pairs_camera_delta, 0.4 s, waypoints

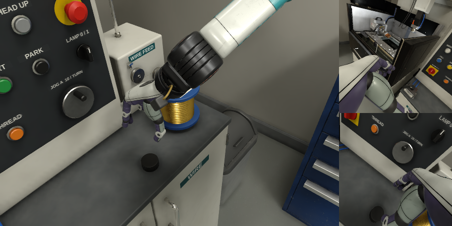R -62 34 597, -5 80 60, -82 -38 43, 70, tips 15 5 122, 24 90 123, 6 90 123, -8 31 78, -18 32 71. L -104 193 97, -16 -8 98, 93 -35 12, 93, tips 15 10 122, 21 -103 119, 4 -105 123, -13 -106 119, -28 -101 98. Camera 550, -7 -74 -67

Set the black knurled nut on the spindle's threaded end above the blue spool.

R: position x=-7 y=+55 z=+32 rotation rx=+4.9 ry=-9.1 rz=-16.3 grip=+1 thumb thumb_x=+0 thumb_y=+0 thumb_z=+0 index index_x=+0 index_y=-1 index_z=+0 middle middle_x=+0 middle_y=-1 middle_z=+0 ring ring_x=+0 ring_y=+0 ring_z=+0 little little_x=+0 little_y=+0 little_z=+0 | L: position x=+0 y=+0 z=+0 rotation rx=+0.0 ry=+0.0 rz=+0.0
